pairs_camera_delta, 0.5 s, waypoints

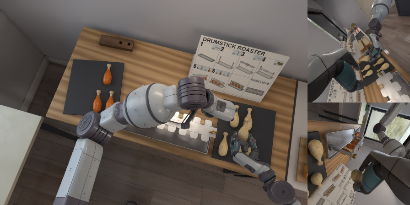R 386 148 989, 15 -81 56, -99 -15 3, 22, tips 22 28 153, 23 84 155, 9 56 79. L 243 41 884, 9 10 99, -97 -21 11, 25, tips 21 -27 153, 22 -89 155, 9 -54 93. Base. Camera 1216, 0 -28 -96

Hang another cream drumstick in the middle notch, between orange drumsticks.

R: position x=-21 y=+0 z=-3 rotation rx=+4.0 ry=+0.5 rz=-0.7 grip=-16 thumb thumb_x=+1 thumb_y=+13 thumb_z=-2 index index_x=+2 index_y=-12 index_z=-2 middle middle_x=+0 middle_y=+0 middle_z=+0 | L: position x=+12 y=+3 z=+4 rotation rx=-1.0 ry=+0.3 rz=+0.9 grip=+1 thumb thumb_x=+0 thumb_y=+0 thumb_z=+0 index index_x=+0 index_y=+0 index_z=+0 middle middle_x=-1 middle_y=+0 middle_z=+0 | base forward=+0 left=+0 turn_left=+0.0
